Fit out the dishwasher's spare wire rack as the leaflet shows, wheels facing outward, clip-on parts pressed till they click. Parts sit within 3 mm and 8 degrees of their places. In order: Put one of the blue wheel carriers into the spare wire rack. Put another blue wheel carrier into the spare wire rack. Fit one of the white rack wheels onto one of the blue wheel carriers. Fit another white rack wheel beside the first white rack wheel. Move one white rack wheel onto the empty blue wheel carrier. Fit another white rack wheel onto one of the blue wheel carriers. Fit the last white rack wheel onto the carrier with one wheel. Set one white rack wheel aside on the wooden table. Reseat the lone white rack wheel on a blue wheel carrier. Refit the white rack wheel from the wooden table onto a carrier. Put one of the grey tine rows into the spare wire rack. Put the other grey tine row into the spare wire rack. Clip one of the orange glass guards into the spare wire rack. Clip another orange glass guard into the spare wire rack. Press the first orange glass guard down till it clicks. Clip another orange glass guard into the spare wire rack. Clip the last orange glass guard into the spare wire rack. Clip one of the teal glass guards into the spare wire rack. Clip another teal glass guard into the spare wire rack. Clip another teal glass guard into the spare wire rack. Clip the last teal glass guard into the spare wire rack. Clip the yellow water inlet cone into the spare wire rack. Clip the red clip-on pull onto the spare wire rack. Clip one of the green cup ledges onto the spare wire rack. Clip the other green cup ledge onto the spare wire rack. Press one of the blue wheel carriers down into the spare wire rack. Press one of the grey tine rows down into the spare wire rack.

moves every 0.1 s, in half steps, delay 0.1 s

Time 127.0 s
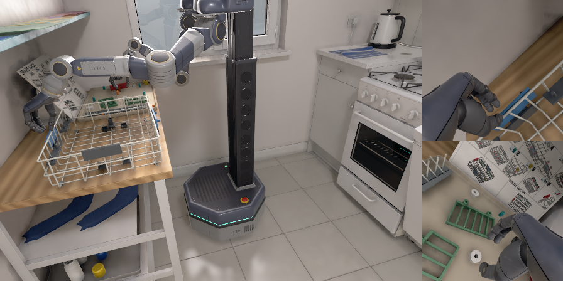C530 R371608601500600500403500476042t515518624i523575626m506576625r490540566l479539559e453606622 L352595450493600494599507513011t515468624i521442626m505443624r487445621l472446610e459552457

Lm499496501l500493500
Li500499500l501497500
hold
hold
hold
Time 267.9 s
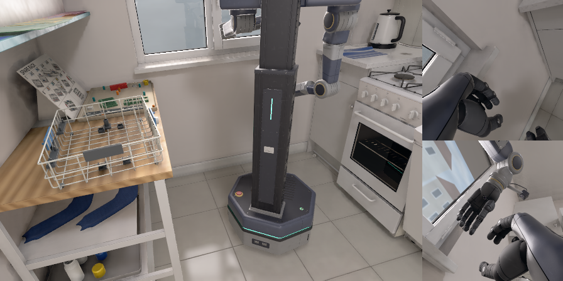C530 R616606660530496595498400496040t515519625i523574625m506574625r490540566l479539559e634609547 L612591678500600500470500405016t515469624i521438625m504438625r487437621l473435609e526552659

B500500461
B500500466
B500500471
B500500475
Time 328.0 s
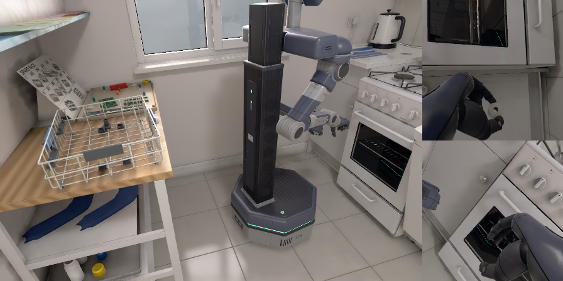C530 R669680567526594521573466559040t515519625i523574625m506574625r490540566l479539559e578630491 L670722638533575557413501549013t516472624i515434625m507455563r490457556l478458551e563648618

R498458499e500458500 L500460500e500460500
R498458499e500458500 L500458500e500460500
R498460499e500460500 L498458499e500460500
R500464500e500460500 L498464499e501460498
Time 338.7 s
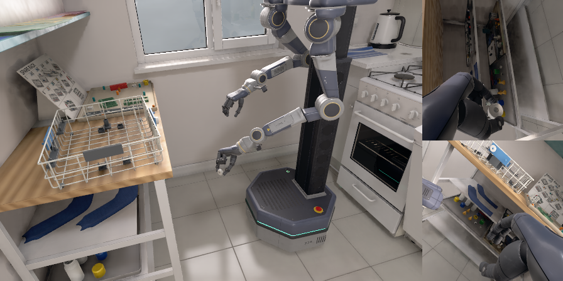C530 R520640556470594485416466458040t515519625i523574625m506574625r490540566l479539559e625588611 L502680489456575450576501435013t516473624i516435625m507455563r490457556l478458551e612606487

L472464531499494502500
L463450540499494502500
L454434549498496499500
L451422552498498499500
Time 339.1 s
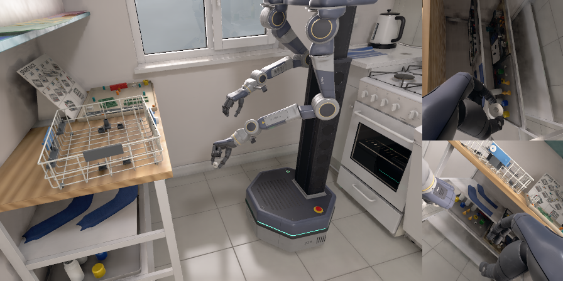C530 R520640556470594485416466458040t515519625i523574625m506574625r490540566l479539559e625588611 L497672496458574448579502438013t516473624i516435625m507455563r490457556l478458551e609607490

L452414550
L453408546500504500500
L458402542499508502500e456502503
L464402538499512502500e455500492
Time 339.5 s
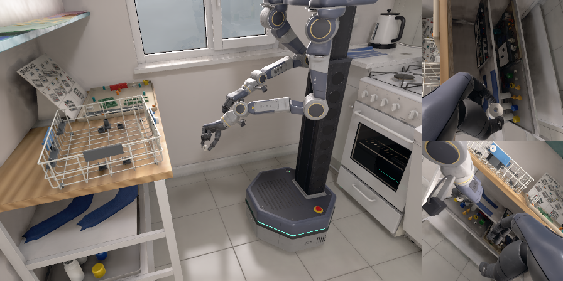C530 R520640556470594485416466458040t515519625i523574625m506574625r490540566l479539559e625588611 L486654507458574448578501438013t516473624i516435625m507455563r490457556l478458551e600608494

L467390535497516501500e451498486
L476386535497522501500e452496479
L491400529500524500500e458496476
L497406521500524500500e459494469
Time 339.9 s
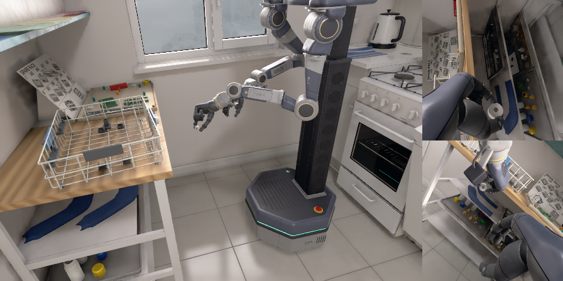C530 R520640556470594485416466458040t515519625i523574625m506574625r490540566l479539559e625588611 L479633514452573452571501429013t516473624i516435625m507455563r490457556l478458551e591608491

L501406516500524500500t501490498i500508498e456490461
L505410507500524500500e455484451
L511416501499524502500e457480442
L518424495499522502500e461476434
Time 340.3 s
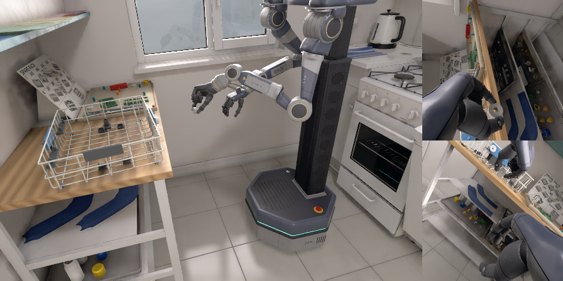C530 R520640556470594485416466458040t515519625i523574625m506574625r490540566l479539559e625588611 L478612518443573462557501418013t516472624i515435625m507455563r490457556l478458551e582606483

L522436491500520500500e469474432
L526450488500518500500e480472435
L528464487500516500500e493476441
L530476488500512500500e504480451
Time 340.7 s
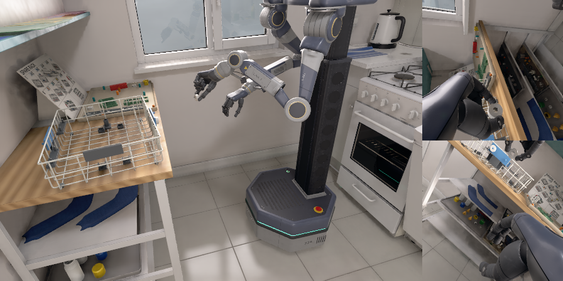C530 R520640556470594485416466458040t515519625i523574625m506574625r490540566l479539559e625588611 L483599517437572470543500410013t516472624i515435625m507455563r490457556l478458551e576600469

L530486488500510500500e512486461
L525492490500508500500e515490469
L521496493500506500500e513492477
L519498493501504498500e512494484
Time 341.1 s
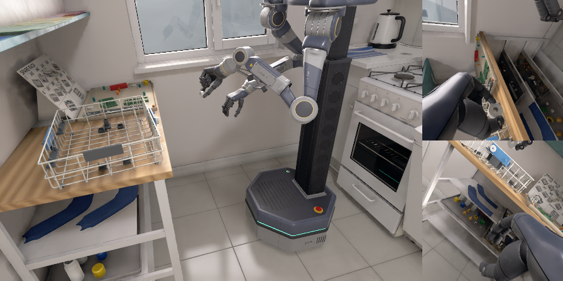C530 R520640556470594485416466458040t515519625i523574625m506574625r490540566l479539559e625588611 L489595514435572475535500406012t516472624i515435625m507455563r490457556l478458551e578597460

L513500495501504498500e512496488
L510500498e508498493
Le504498495
L504498500
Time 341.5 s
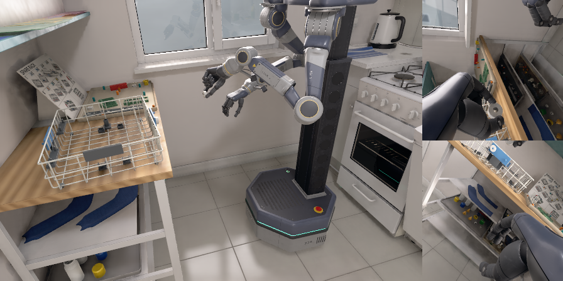C530 R520640556470594485416466458040t515519625i523574625m506574625r490540566l479539559e625588611 L491595513434572478533500405012t516472624i515435625m507455563r490457556l478458551e581596457

hold
hold
hold
R499498502
R496498505504500502500
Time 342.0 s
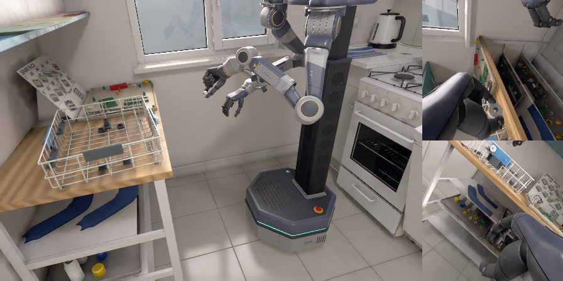C530 R520640556470594485416466458040t515519625i523574625m506574625r490540566l479539559e625588611 L492595513435572478533500405012t516472624i515435625m507455563r490457556l478458551e581596457

R487498509507500503500
R477498516509498504500
R465496521513498506500
R457492526516498508500e469524505
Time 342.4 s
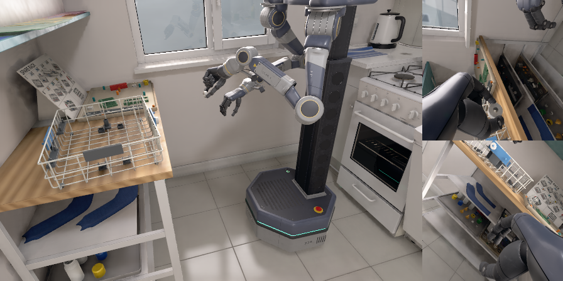C530 R516640559468594490417467455040t515519625i523574625m506574625r490540566l479539559e623590611 L492595513435572478533500405012t516472624i515435625m507455563r490457556l478458551e581596457

R448488530518500509500e462528506
R440482533520500510500e457530502
R432474536523502511500e452530494 Lt500491498
R426466538523504513500e444532491
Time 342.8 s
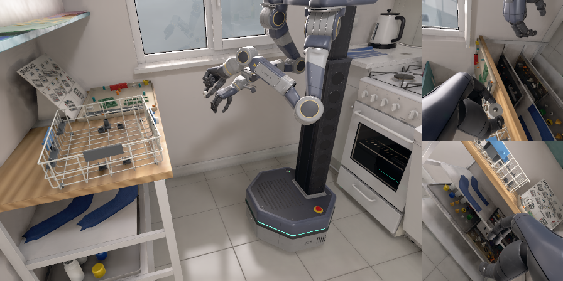C530 R503637566461592503419468450040t515519625i523574625m506574625r490540566l479539559e615596612 L492595513435572478533500405013t516472624i515435625m507455563r490457556l478458551e581596457

R421458540523506513500e439532488
R418450541523508511500e431532482
R418440541523512511500e427530476
R422434538521514512500e424528468
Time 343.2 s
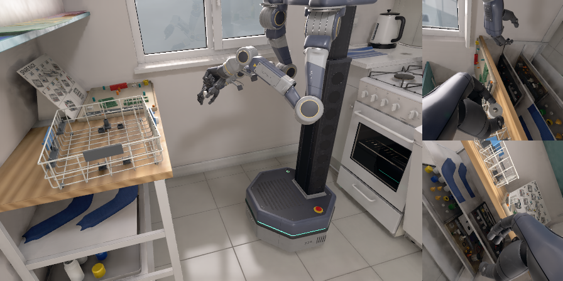C530 R485627575454586521420470449040t515519625i523574625m506574625r490540566l479539559e601603609 L492595513435572478533500405013t516472624i515435625m507455563r490457556l478458551e581596457

R427428536515516510500e422522460 Lt499490497i502509498
R435424533513520506500
R444424529510522503500
R456428527504522500500e423504434
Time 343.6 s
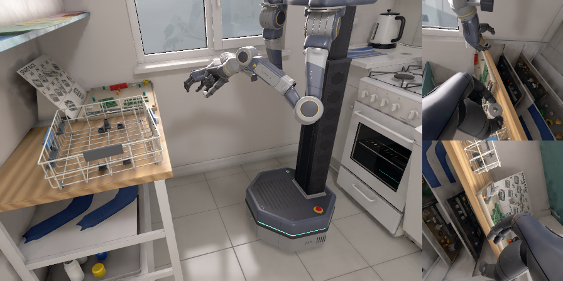C530 R469611583454580537415471457040t515519625i523574625m506574625r490540566l479539559e584608601 L492595513435572478533500405012t515472624i516434625m507455563r490457556l478458551e581596457

R467434522499520497500e429496426
R480444510495520493500e435486418
R486450506490520489500e440478413
R493458501486516487500e445468411
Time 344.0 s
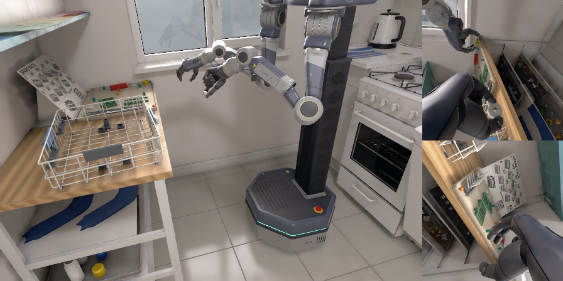C530 R463598587463583542408474471040t515519625i523574625m506574625r490540566l479539559e569607585 L492595513435572478533500405012t515471624i516434625m507455563r490457556l478458551e581596457

R495464496486514487500e453462409 Lt502491498
R498470490486510489500e459454409
R500474487484506488500e467448411
R498480486483504490500e472440415
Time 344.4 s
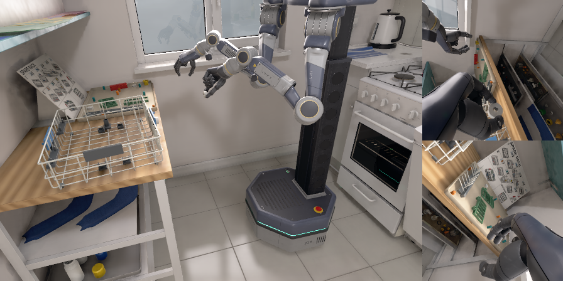C530 R462591586475590535404480482040t515519625i523574625m506574625r490540566l479539559e558599565 L492595513435572478533500405012t516472624i516434625m507455563r490457556l478458551e581596457

R497484483485502490500e476436422
R499488479487500489500e482434427
R501492474487496489500e486432433
R504498469486494489500e491430440
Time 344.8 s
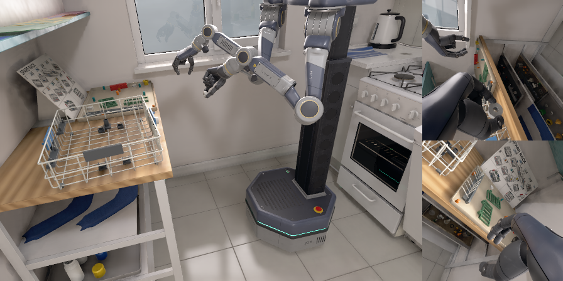C530 R462589581483596524402487485040t515519625i523574625m506574625r490540566l479539559e553585548 L492595513435572478533500405012t516472624i516434625m507455563r490457556l478458551e581596457

R508500466486494489500e494430448
R509500462487492489500e498432454
R512502461487490489500e499436460
R513502460487490489500e502440468
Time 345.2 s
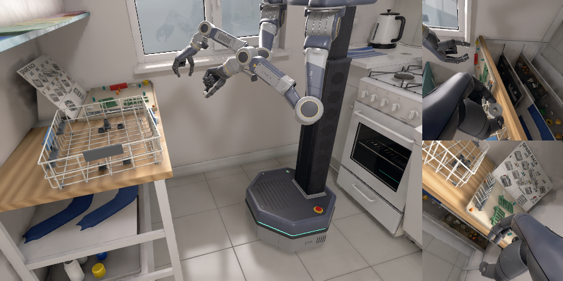C530 R463589572490599513402493480040t515519625i523574625m506574625r490540566l479539559e552570536 L492595513435572478533500405012t516472624i516434625m507455563r490457556l478458551e581596457

R512502461489490490500e504444473
R513502464490490493500e504450478
R513502468490490493500e504458482
R511500472492492494500e502464486
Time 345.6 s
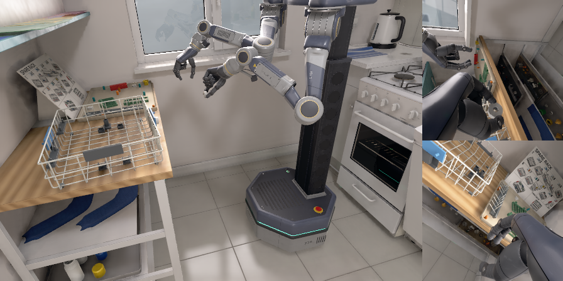C530 R466590563496600504404498473040t515519625i523574625m506574625r490540566l479539559e553558530 L492595513435572478533500405012t516472624i516434625m507455563r490457556l478458551e581596457

R511500477495494496500e503470490
R509500482495494496500e503480493
R505498489e499486497
hold
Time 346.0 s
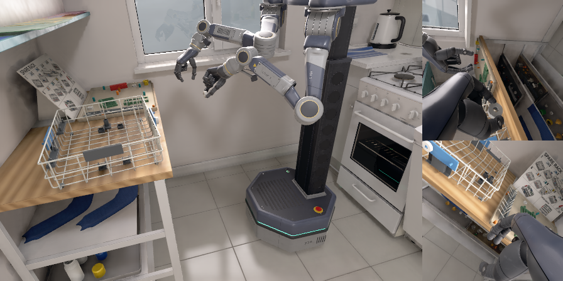C530 R468590558500600500405500468040t515519625i523574625m506574625r490540566l479539559e554552527 L492595513435572478533500405012t516472624i516434625m507455563r490457556l478458551e581596457

hold
hold
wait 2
B504501501
B515502503
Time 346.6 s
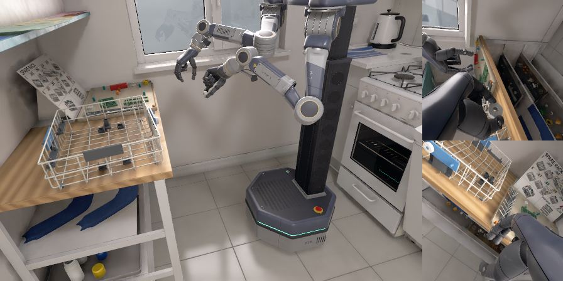C530 R468590558500600500405500468040t515519625i523574625m506574625r490540566l479539559e554551527 L492595513435572478533500405012t516472624i516434625m507455563r490457556l478458551e581596457

B528503505
L492504498 B538504507
B542505507
B540505507
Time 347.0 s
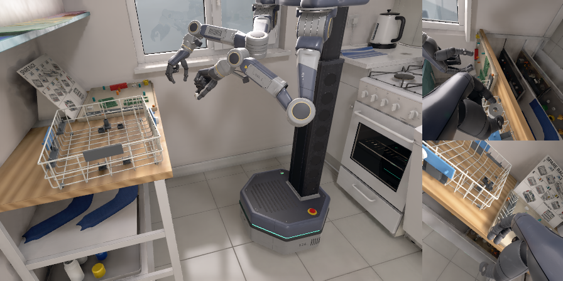C530 R456590551500600500406500467040t515519625i523574625m506574625r490540566l479539559e544551523 L480595507435572476534500406012t516472624i516434625m507455563r490457556l478458551e572596453

B532504505
B519503503
hold
L509494504499500502500
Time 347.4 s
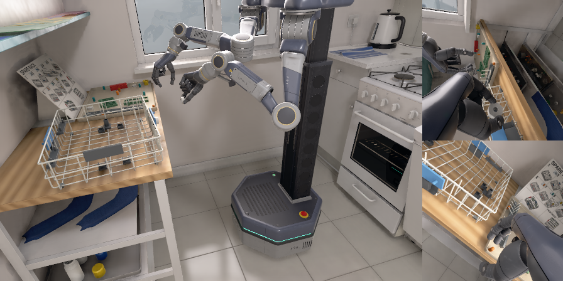C530 R443591545501600500406501465040t515519625i523574625m506574625r490540566l479539559e532551517 L468596501436573476535500406012t516472624i516434625m507455563r490457556l478458551e560596448

hold
hold
L494504499
hold
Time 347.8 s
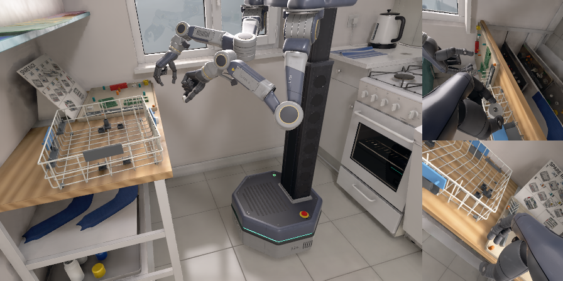C530 R445590545500600500406500465040t515519625i523574625m506574625r490540566l479539559e532551517 L470595501435572476535500406012t516472624i516434625m507455563r490457556l478458551e561596448

hold
hold
hold
hold
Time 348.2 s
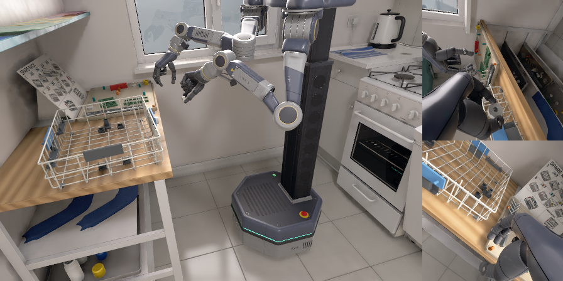C530 R445590545500600500406500465040t515519625i523574625m506574625r490540566l479539559e532551517 L470595501435572476535500406012t516472624i516434625m507455563r490457556l478458551e561596448

R492500494 L493502501
R482502487 L487506500
R473502478 L481508498
R467500471 L476508495
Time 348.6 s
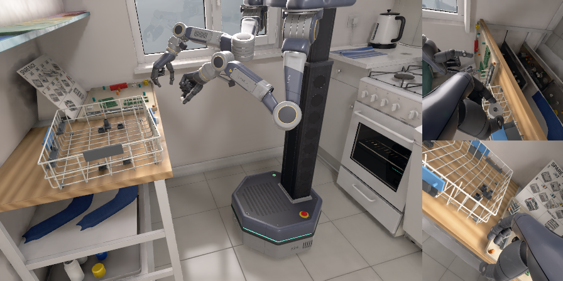C530 R442591543500600500406500465040t515519625i523574625m506574625r490540566l479539559e531551518 L467596501435572476535500406012t516472624i516434625m507455563r490457556l478458551e560596448

R465500467 L472510498
R463500467 L471510500
R465500467e480490504 L472510498
R466500468 L472510498
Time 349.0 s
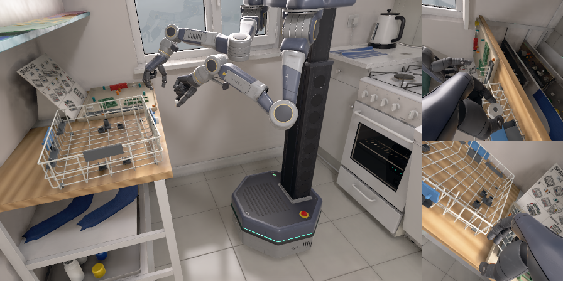C530 R434591536501600501406501465040t515519625i523574625m506574625r490540566l479539559e527551519 L461598500435572476535500406012t516472624i516434625m507455563r490457556l478458551e556595447

R466500468 L472510498
R465500467 L471510500
R464502469499498502500 L471512500
R463502471 L471512500
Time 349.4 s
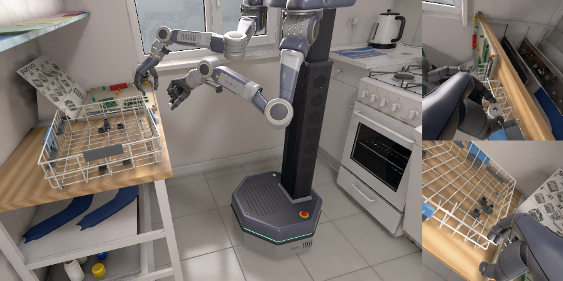C530 R426591528500600500406501465040t515519625i523574625m506574625r490540566l479539559e523549520 L454601499435572476535500406012t516472624i516434625m507455563r490457556l478458551e553593446

R463502471 L470512497
R463500471e472490513 L471510500499500502500
R472500475 L478508500
R482498482 L485506499
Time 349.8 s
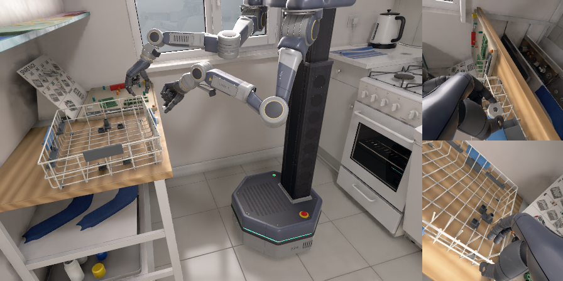C530 R417592521500600500407500465040t515519625i523574625m506574625r490540566l479539559e517548523 L448604499435572475535500407012t516472624i516434625m507455563r490457556l478458551e549591446

R493498492
hold
hold
hold
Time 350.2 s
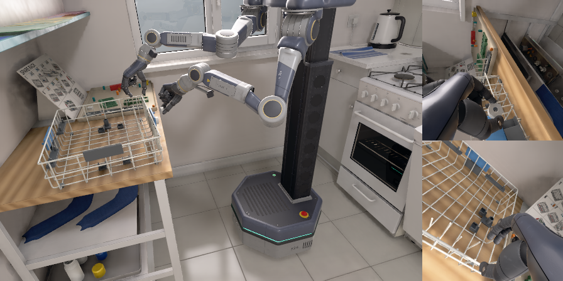C530 R415592520500600500406500465040t515519625i523574625m506574625r490540566l479539559e515548524 L446605498435572475535500406012t516472624i516434625m507455563r490457556l478458551e548591446

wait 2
L498498499
L493498497
L489500495
L487500494
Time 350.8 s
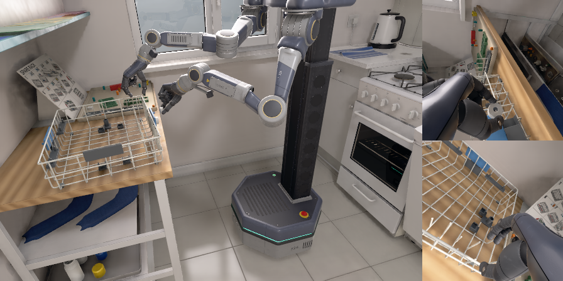C530 R415592519500600500407500465040t515519625i523574625m506574625r490540566l479539559e515548523 L445605498435572475535500407012t516472624i516434625m507455563r490457556l478458551e547590446

L486498493
L484500492
L489500495
L494500495
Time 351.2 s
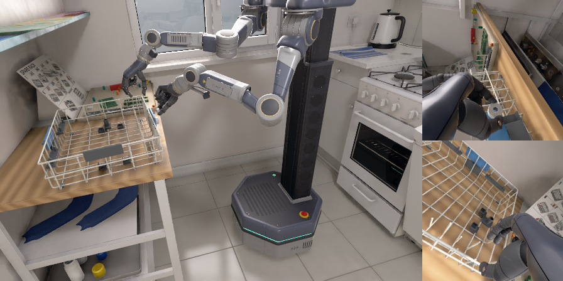C530 R415592519500600500407500465040t515519625i523574625m506574625r490540566l479539559e515548523 L442605496435572475535500406012t516472624i516434625m507455563r490457556l478458551e545589445

hold
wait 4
L503498504
hold
hold
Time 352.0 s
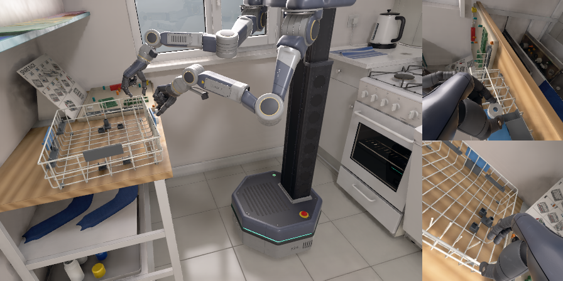C530 R415592519500600500407500465040t515519625i523574625m506574625r490540566l479539559e515548523 L441605495435572475535500407012t516472624i516434625m507455563r490457556l478458551e545588445

hold
L502500501
hold
L499500497
L497500496
L496498498
L496498500
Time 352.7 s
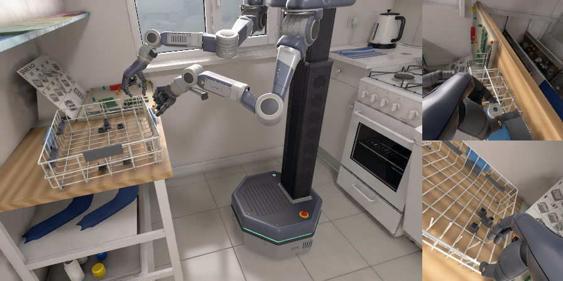C530 R415592520500600500407500464040t515519625i523574625m506574625r490540566l479539559e515548523 L440605494435572475535500406012t516472624i516434625m507455563r490457556l478458551e545588445

L494498499
L494498499
hold
hold
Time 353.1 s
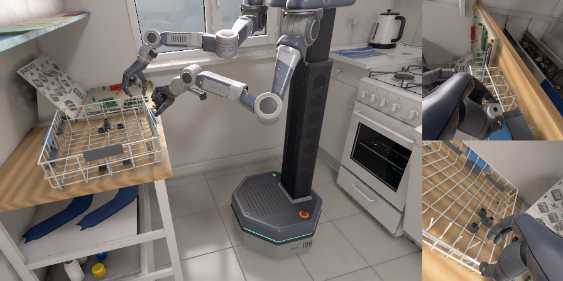C530 R415592520500600500407500465040t515519625i523574625m506574625r490540566l479539559e515548523 L439605494435572475535500407012t516472624i516434625m507455563r490457556l478458551e544587445

hold
L499498502
L497498501
L496500498
L496500498
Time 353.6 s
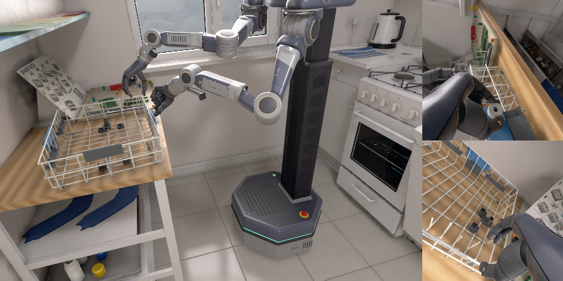C530 R415592520500600500407500465040t515519625i523574625m506574625r490540566l479539559e515548523 L438605494435572475535500406012t516472624i516434625m507455563r490457556l478458551e543587445

hold
L498498499
hold
hold
